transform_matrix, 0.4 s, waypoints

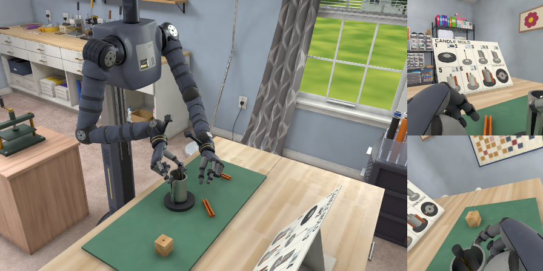R 495 -342 127, 84 -6 -54, -6 -100 2, 53, tips 16 2 125, 15 95 127, 6 45 63, -10 43 56, -22 42 51. L 571 -257 74, 13 -78 -62, -85 24 -48, 14, tips 15 -26 124, 15 -67 126, 6 -44 74, -10 -40 66, -21 -39 60. Base. Camera 1048 -1184 814, -41 78 -47, 88 48 3
right matrix: 0.535 -0.059 0.843 0.495 -0.017 -0.998 -0.060 -0.342 0.844 0.018 -0.535 0.127; gripper: 0.053; thumb: 0.016 0.002 0.125; index: 0.015 0.095 0.127; middle: 0.006 0.045 0.063; ring: -0.010 0.043 0.056; little: -0.022 0.042 0.051
left matrix: -0.517 -0.846 0.132 0.571 -0.584 0.236 -0.777 -0.257 0.626 -0.479 -0.616 0.074; gripper: 0.014; thumb: 0.015 -0.026 0.124; index: 0.015 -0.067 0.126; middle: 0.006 -0.044 0.074; ring: -0.010 -0.040 0.066; little: -0.021 -0.039 0.060
base: 0.000 0.000 0.000

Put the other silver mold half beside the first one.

right matrix: 0.537 -0.059 0.842 0.497 -0.017 -0.998 -0.059 -0.344 0.843 0.017 -0.537 0.125; gripper: 0.038; thumb: 0.017 0.039 0.121; index: 0.017 0.059 0.125; ring: -0.011 0.043 0.056; little: -0.021 0.042 0.051
left matrix: -0.517 -0.846 0.132 0.571 -0.584 0.236 -0.776 -0.257 0.626 -0.479 -0.616 0.073; thumb: 0.015 -0.026 0.125; middle: 0.006 -0.044 0.075; little: -0.021 -0.039 0.059
